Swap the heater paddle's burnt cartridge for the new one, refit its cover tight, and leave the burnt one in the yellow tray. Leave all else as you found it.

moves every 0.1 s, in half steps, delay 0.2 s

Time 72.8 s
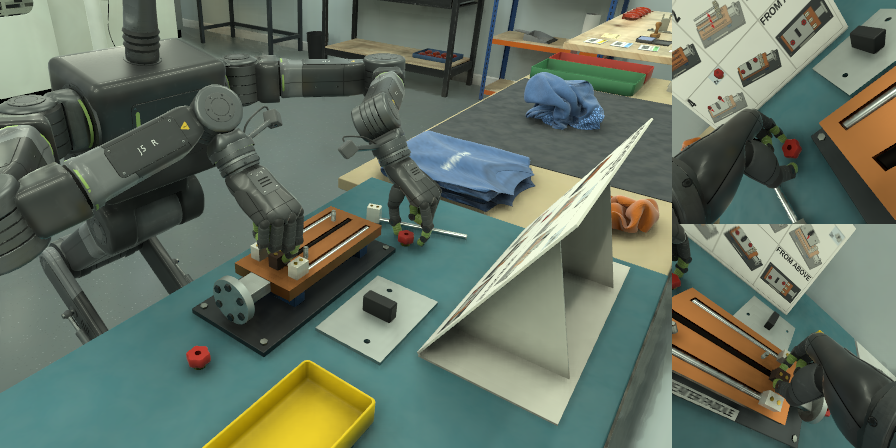C530 R478609414500600500579500439003t516533623i516560624m507544567r490540559l479539554e397579381 L534624457500600500425500566028t515483624i515423625m507456569r490459560l478459554e525576552

R497462502 L500392503500502500500m500500502r500500502l500500502
R496444501 L496400505500506500500r500500502e495454496
R496434498m500501498r500501499l500501499 L493420507500514500500r500500501
R494424487 L490450514500522500500l501500501
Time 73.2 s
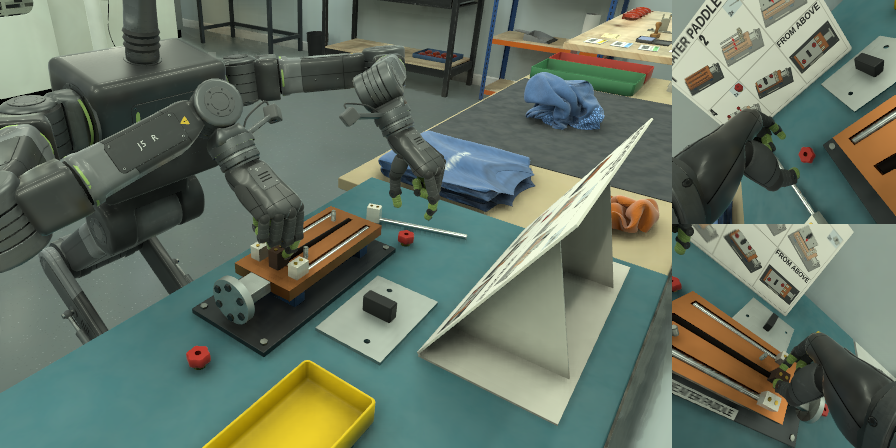C530 R478604414500600500579500439003t516533623i516560624m507544564r490541557l478540552e398575382 L534605457501600499425501567033t515486624i515421625m506456574r490460565l478461558e524568552

R492418471e488456501 L487476519500530500500
R492440442r499502499l500501500 L483492521500534500500
R491470414 L480496521500538500500
R485490388 L480498521500538500500
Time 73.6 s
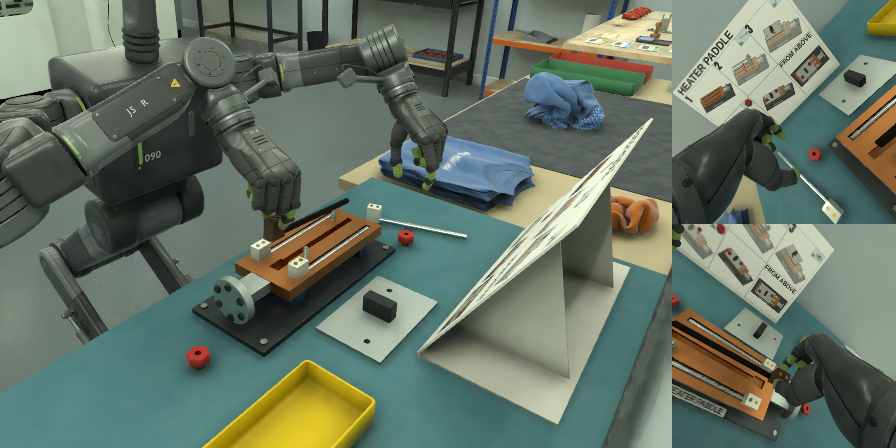C530 R476588408500600500579500439004t516533623i516559624m507545562r490542556l478541551e395568382 L531596460501600500441501580033t515487624i515421625m506457574r490460566l479461559e524567557

R480494380 L480498521500538500500
R479500378 L480498524500538500500
R481502382 L480498524500538500500
R485502384 L482498523500536500500
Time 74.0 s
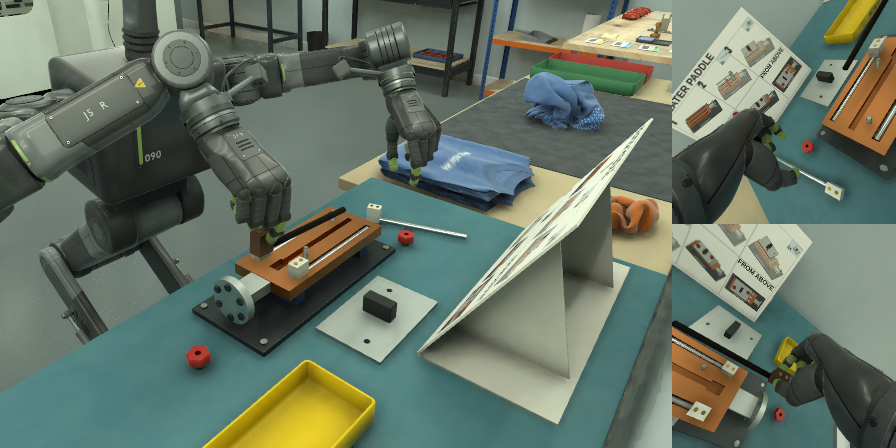C530 R473587384499600501579501439004t516533623i516559624m507545562r490543556l478542551e385571379 L527596465501600500465501594033t515487624i515421625m506457574r490460566l479461559e523570564

R489500386e479502498 L480498521500538500500
R491500389 L480500521501538502500
R488496389 L482500523501538502500
R485496388 L481500525500536500500
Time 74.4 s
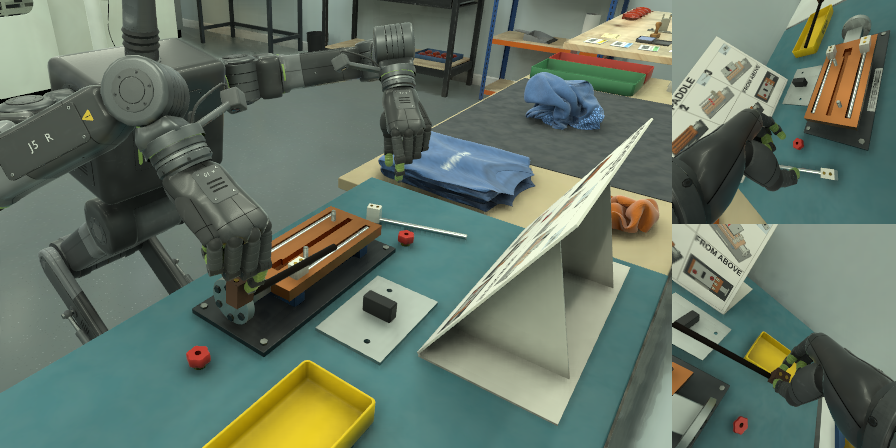C530 R471588359499600501579501439004t516533623i516559624m507545562r490543556l478542551e380572378 L524596469501600499492501600033t515487624i515421625m506457574r490460566l479461559e522572568

R485496391 L483498524500536500500
R485498391 L479498522500538500500
R486506393 L480504521500536500500
R488530420 L483520517501530502500e499506506
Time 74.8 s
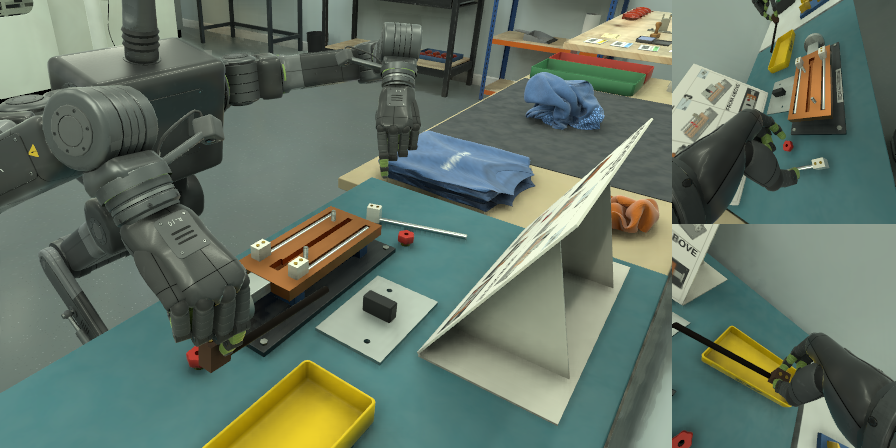C530 R468588339499600501579501439004t516533623i516559624m507545562r490543556l478542551e383572378 L520596473501600500516500599033t515487624i515421625m506457574r490460566l479461559e521574570

R490554454e502518499 L488536511501522502500
R495558482 L492544506
R497542495 L495540503
R500524503 L498526504
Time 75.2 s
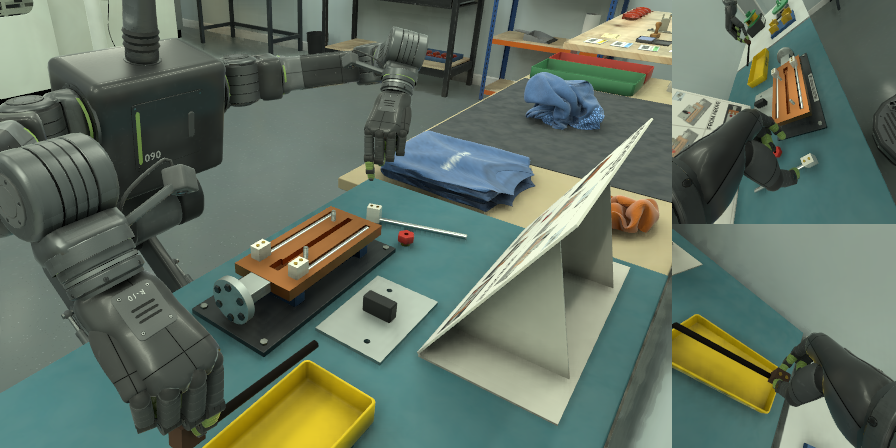C530 R466597323499600500579501439004t516533623i516559624m507545562r490543556l478542551e385574379 L517603476500600500535500594033t515487624i515421625m506457574r490460566l479461559e521576572

L501510504
L501502502
hold
hold
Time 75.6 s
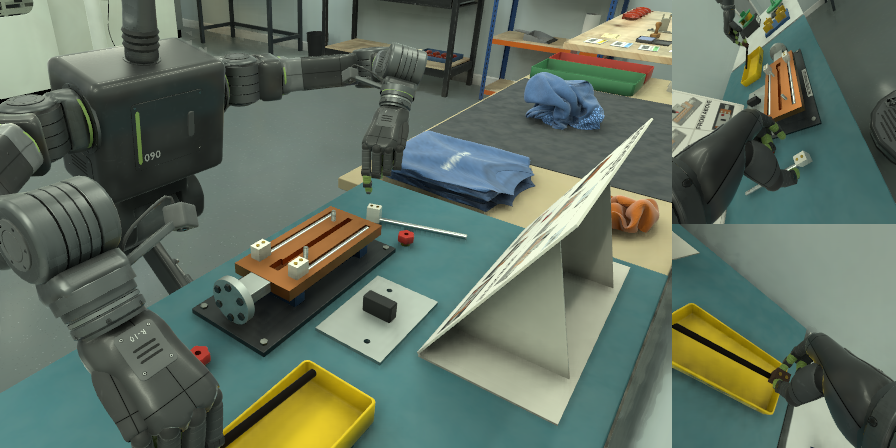C530 R466601323500600500579500439004t516533623i516559624m507545562r490543556l478542551e384576378 L517607476500600500535500594033t515487624i515421625m506457574r490460566l479461559e520577573

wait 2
R500496503
L497496502
R500496503
hold
